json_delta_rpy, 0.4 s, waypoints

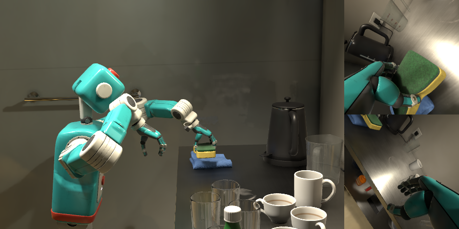R 269 -120 170, -1 0 -100, 98 18 -1, 31, tips 10 10 82, 13 51 83, 3 51 83, -8 52 80, -18 53 72. L 431 197 88, 0 0 -100, -100 -7 0, 48, tips 11 0 82, 14 -59 83, 2 -57 83, -8 -55 81, -18 -54 72. Camera 377 -1461 564, -4 98 -21, 100 3 -3

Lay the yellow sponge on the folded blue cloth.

{"right": {"position": {"x": 0.0, "y": 0.4, "z": 0.0}, "thumb": {"thumb_x": -0.1, "thumb_y": -0.6, "thumb_z": -0.4}, "index": {"index_x": 0.1, "index_y": 0.3, "index_z": 0.0}, "middle": {"middle_x": 0.0, "middle_y": 0.6, "middle_z": -0.3}, "ring": {"ring_x": 0.0, "ring_y": 0.1, "ring_z": 0.0}, "little": {"little_x": -0.4, "little_y": -0.6, "little_z": 0.5}}, "left": {"position": {"x": 12.0, "y": 61.9, "z": -10.4}, "rotation": {"roll": -0.2, "pitch": 0.1, "yaw": 4.3}, "grip": 0.52, "thumb": {"thumb_x": -1.8, "thumb_y": -5.0, "thumb_z": 0.0}, "index": {"index_x": 0.2, "index_y": 2.9, "index_z": 0.1}, "middle": {"middle_x": 0.0, "middle_y": 0.5, "middle_z": 0.0}, "ring": {"ring_x": 0.2, "ring_y": 2.1, "ring_z": -0.3}, "little": {"little_x": 0.2, "little_y": 1.2, "little_z": 0.1}}}
